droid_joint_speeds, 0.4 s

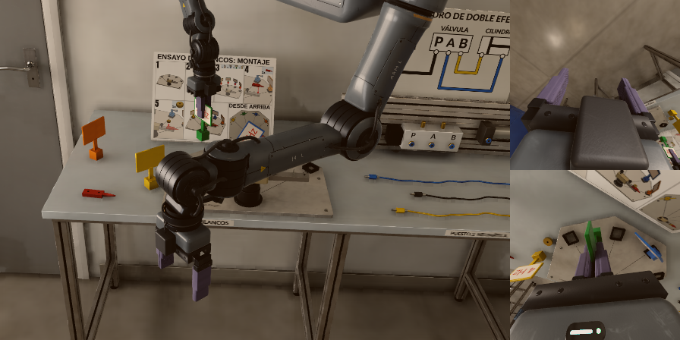R joints -8 84 -92 110 11 -26 -1, -15 -450 161, 0 0 -100, -100 6 0, 9. L joints 15 -2 -8 80 3 -95 6, 519 183 242, 0 0 -100, 0 -100 0, 94. Torso joints 786. Base. Camera 949 779 925, -60 -61 -53, -74 67 7

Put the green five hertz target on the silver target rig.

[-0.12, -0.13, -0.16, -0.03, 0.34, -0.07, -1.63, 0.96, 0.00, 0.00, 0.00, 0.00, 0.00, 0.00, 0.00, 0.00, 0.000, 0.000, 0.000, 0.000]
